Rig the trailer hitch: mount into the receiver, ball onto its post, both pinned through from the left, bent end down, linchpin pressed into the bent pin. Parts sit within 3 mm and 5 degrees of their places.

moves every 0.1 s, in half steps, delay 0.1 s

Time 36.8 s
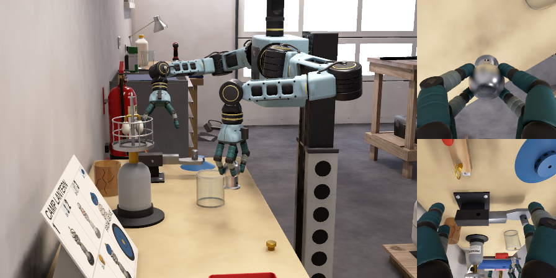C512 R455603801503591458600500508112t519434631i519566631m481566631r481434631e516551867 L518603644500600499556500583030t520523630i519477631m481479631r481522630e594541636

L446476594500524500500
L446484594501524501500
L446486594501524501500
L442488598501524501500
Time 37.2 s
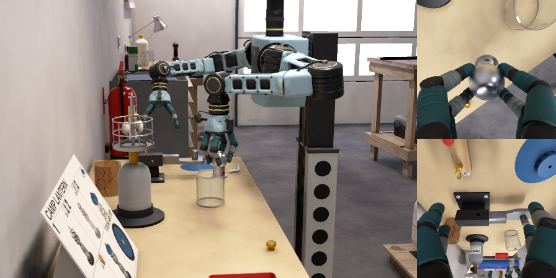C512 R455603801503591458600500508112t519434631i519566631m481566631r481434631e516551867 L509600658501600499566500575030t520523630i519477631m481479631r481522630e580540629

L440488600501524501500
L443488602501524501500
L449488605501524501500
L459492606501524501500
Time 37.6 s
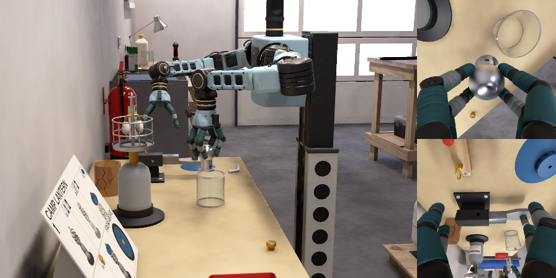C512 R455603801503591458600500508112t519434631i519566631m481566631r481434631e516551867 L499599673501600499575500566030t520523630i519477631m481479631r481522630e560537625

Re500500500 L468494608501524501500e367476523
L478496609501524501500e372478533
L483494609501524501500e378476541
L489494608501524501500e381478552
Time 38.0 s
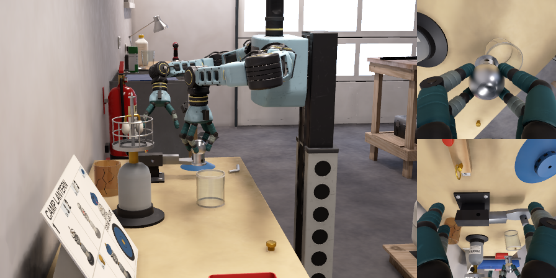C512 R455603801503591458600500508112t519434631i519566631m481566631r481434631e517551868 L494599690500600499583500556030t520523630i519477631m481479631r481522630e539533627

L493496609500522500500
L498496611500522500500
L498496611500522500500
L498496611501522501500i501541476m501539477r501461477
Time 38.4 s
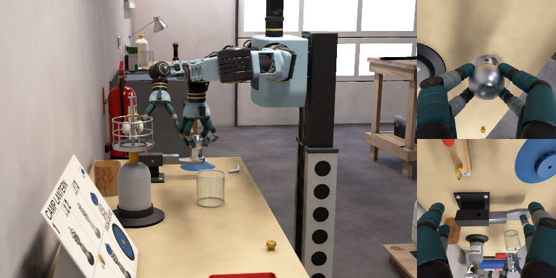C512 R455603801503591458600500508112t519434631i519566631m481566631r481434631e517551868 L492599706500600498589501546030t520523630i519477631m481479631r481522630e521530635

L498498608501522501500i501541476m501539477r501461477
L496500606503522500500i501541476m501539477r501461477
L495502608503522500500t498474489i501541476m501539477r501461477
L495504611501522501500i501541476m501539477r501461477e429500600
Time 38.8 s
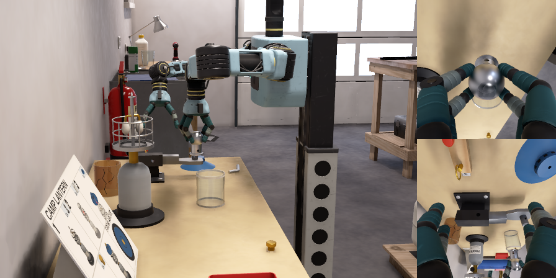C512 R455603801503591458600500508112t519434631i519566631m481566631r481434631e517551868 L492599723500600498594501535030t520523630i519477631m481479631r481522630e506530648

L495504611501522501500i501541476m501539477r501461477e437500607
L496504612501522501500i501541476m501539477r501461478e444502614
L498504613501522501500i501541476m501539477r501461478e454504609
L501502613501524501500i501541476m501539477r501461478
